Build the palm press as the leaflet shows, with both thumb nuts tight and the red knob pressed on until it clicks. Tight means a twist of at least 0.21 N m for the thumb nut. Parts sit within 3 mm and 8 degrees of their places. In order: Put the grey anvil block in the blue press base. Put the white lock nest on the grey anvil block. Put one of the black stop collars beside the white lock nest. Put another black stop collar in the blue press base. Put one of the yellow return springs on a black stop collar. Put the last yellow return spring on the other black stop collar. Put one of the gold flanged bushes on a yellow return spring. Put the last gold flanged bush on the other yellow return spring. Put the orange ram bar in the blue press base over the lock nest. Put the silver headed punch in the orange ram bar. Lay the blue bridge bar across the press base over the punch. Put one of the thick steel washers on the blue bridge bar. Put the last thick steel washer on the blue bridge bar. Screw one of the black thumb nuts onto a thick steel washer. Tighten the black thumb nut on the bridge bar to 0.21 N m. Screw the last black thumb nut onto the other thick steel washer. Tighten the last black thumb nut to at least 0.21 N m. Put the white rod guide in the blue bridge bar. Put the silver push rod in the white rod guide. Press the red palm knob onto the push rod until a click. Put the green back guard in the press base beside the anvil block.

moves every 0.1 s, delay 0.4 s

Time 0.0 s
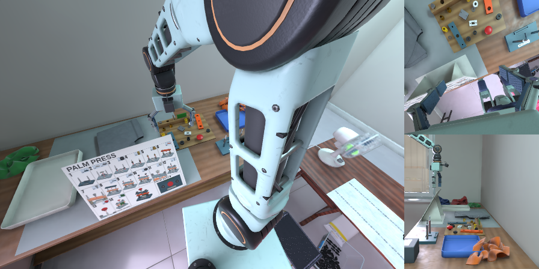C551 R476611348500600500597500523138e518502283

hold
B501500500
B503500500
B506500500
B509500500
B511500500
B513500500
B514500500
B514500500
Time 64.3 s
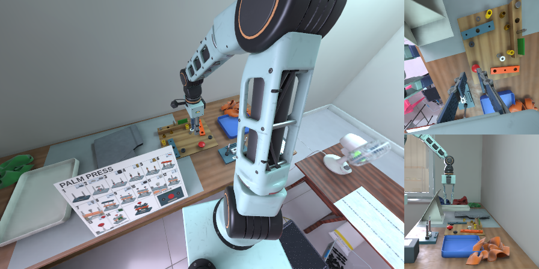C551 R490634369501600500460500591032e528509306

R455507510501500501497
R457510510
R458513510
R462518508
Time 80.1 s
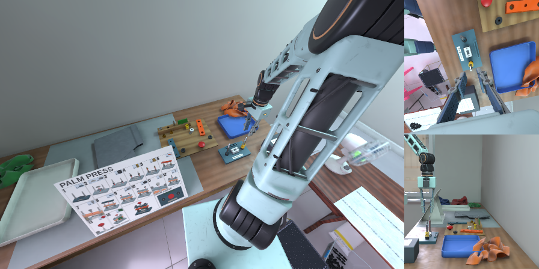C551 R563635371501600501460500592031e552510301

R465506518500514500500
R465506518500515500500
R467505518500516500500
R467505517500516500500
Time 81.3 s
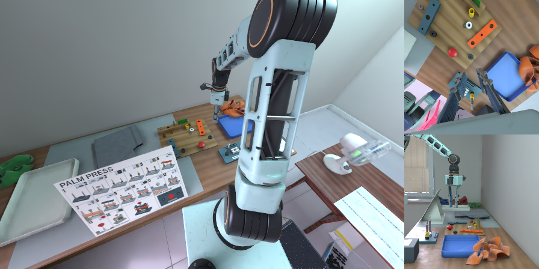C551 R522634391500600499520501598031e535516316

R465505517501518501504
R465506517501518500500
R465507518501518500500
R467510518500517500497
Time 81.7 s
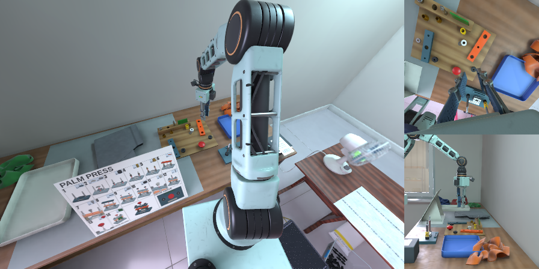C551 R506636398501600499550501587031e527520323

R470515516500516500500
R471522515501516500500
R476528512501515500500
R483531509501514501500
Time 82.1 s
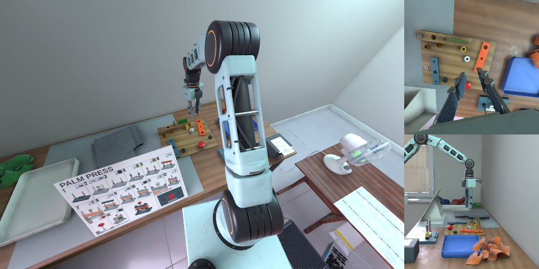C551 R491639405500600499572500570035e517528329

R490532507501513501500
R495529503501510500500
R497525501501507500500
R499522500
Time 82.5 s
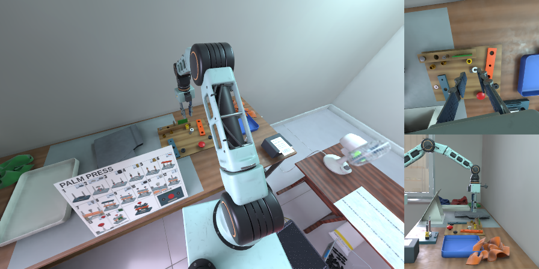C551 R481647410501600499585500553032e508539336

R500518500500501501500
R500513500
R500509500
R501505500
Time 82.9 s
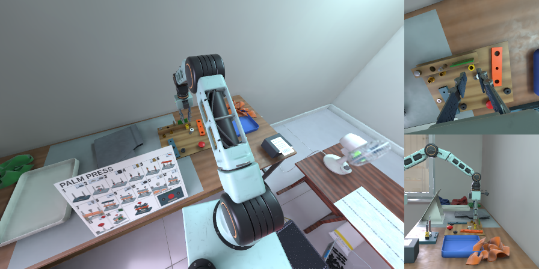C551 R478661411501600500592500539032e504546340

R501503499
hold
R500500500
hold
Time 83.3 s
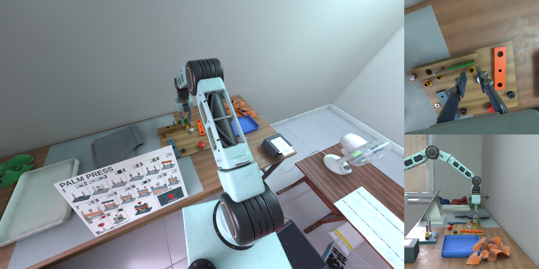C551 R478666411500600499592501538032e504550341

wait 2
R500506500
R500513501
R500517501
R500515501
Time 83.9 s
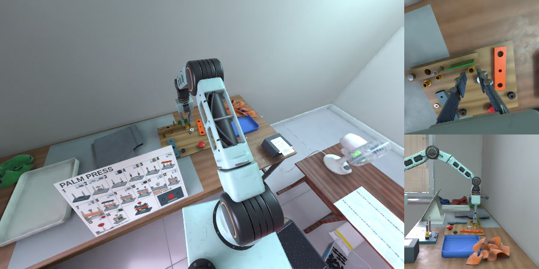C551 R478667411500600499592501538032e504550342

R500511500
R499506500
hold
hold
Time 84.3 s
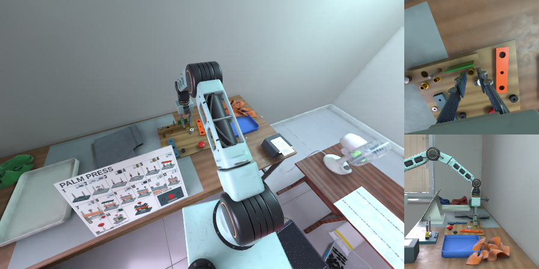C551 R478671411500600499592501538032e503553343

hold
R500500499500500500468
hold
R500500500
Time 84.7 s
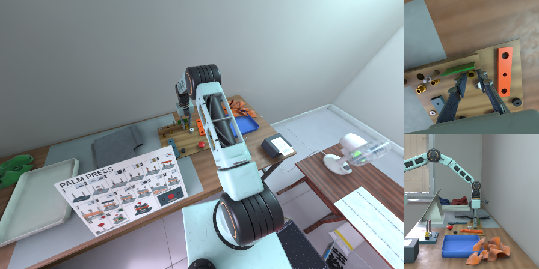C551 R478675411500600499592500538032e503555344

hold
hold
hold
hold
hold
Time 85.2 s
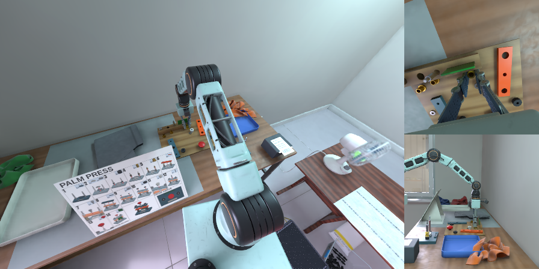C551 R478675411500600500592500538020e503554344

R501499499
R501498498
R501496498
R500493499
R500485500
R500476500
R500464500
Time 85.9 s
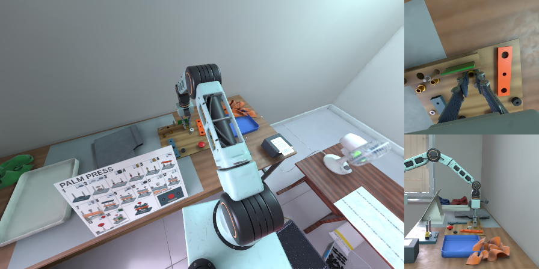C551 R478674411500600500592500538019e503554343

R500457500
R504454497
R510456492
R518463485
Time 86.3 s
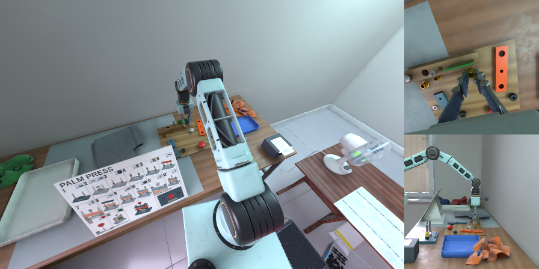C551 R478670411500600500592500538019e504550341

R525470478
R530478473
R532484471
R533490470
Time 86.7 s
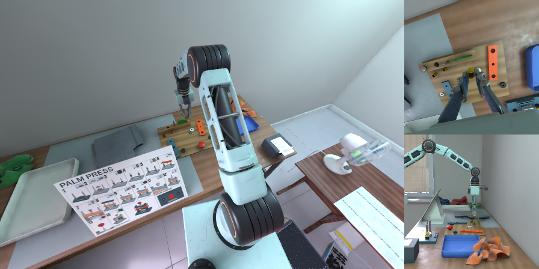C551 R480649409500600500592500539019e507538335

R534493471499499499500
R535495470
R535496471
R536496470
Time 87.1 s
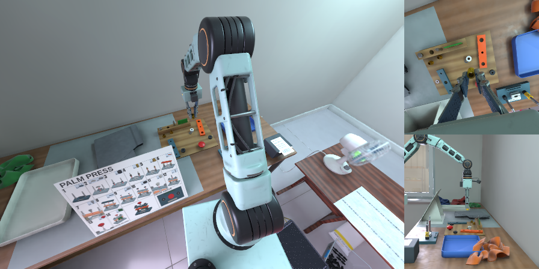C551 R492638398499600500592501539019e515524325

R534495470
R534494470
R535494470
R536495470499499500500
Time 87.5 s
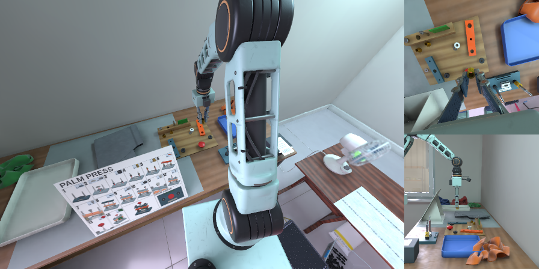C551 R508636385500600500592500539019e522515314

R534495471
R532496471
R530498473
R525504478
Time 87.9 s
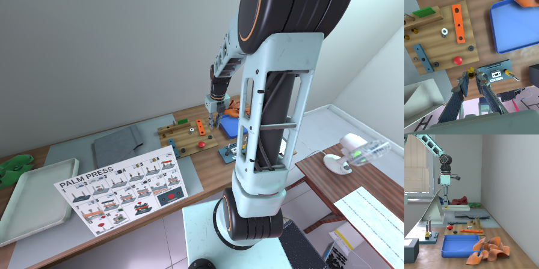C551 R523633372500600500592500539019e528508303

R518512484
R510517491
R505518496500499499500
R501515499
